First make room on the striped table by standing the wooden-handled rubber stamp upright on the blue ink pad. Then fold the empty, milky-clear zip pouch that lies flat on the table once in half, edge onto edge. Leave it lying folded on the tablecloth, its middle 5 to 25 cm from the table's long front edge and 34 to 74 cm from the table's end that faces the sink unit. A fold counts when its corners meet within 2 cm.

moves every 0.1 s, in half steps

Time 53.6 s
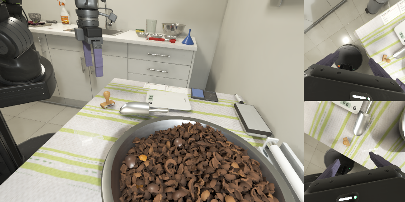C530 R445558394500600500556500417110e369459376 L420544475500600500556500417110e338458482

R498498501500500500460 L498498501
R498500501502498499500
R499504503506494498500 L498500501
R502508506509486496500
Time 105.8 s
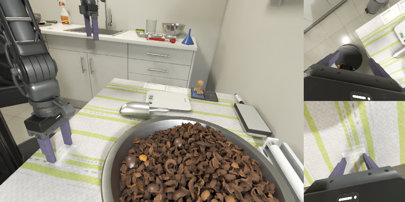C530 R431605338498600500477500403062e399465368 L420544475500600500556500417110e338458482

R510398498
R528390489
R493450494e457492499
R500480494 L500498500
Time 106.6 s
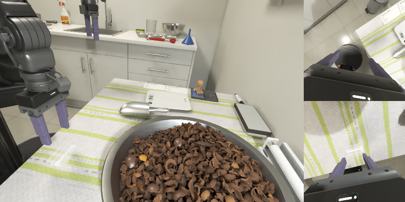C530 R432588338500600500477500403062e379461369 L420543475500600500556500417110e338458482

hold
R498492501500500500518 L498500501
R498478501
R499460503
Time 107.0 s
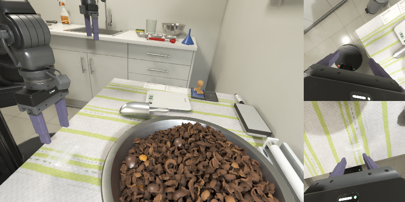C530 R432586338500600500477500403062e377461369 L420543475500600500556500417110e338458482

R499444503
R499442503
R498454501
R498472501
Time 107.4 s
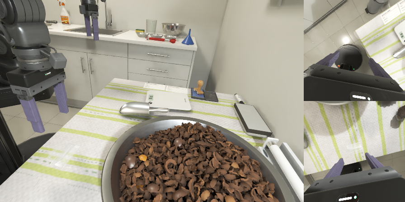C530 R432574338500600500477500403080e368460371 L420543475500600500556500417110e338458482

hold
R500498500
hold
hold
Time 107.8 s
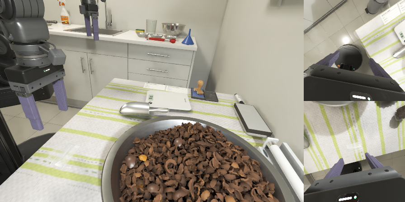C530 R432573338500600500477500403080e368460371 L420543475500600500556500417110e338458482

hold
R498518501500500500482
R498542501500498500500
R501568502
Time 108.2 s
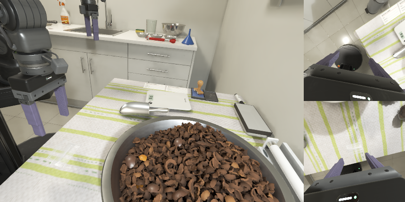C530 R432579338500600500478500402080e371460370 L420543475500600500556500417110e338458482

R503584501500498500500
R502584499499498498500
R500574500499498498500
R496556501
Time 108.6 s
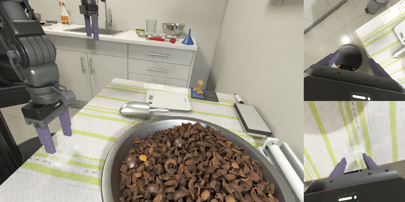C530 R433597338499600501479501402062e389462368 L420543475500600500556500417110e338458482

R496540501
R494530502
R494526502
R493524503
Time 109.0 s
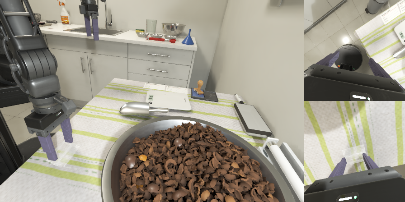C530 R433603338501600500479500402062e397464368 L420543475500600500556500417110e338458482

R493524503
R493520505
R495518504
hold
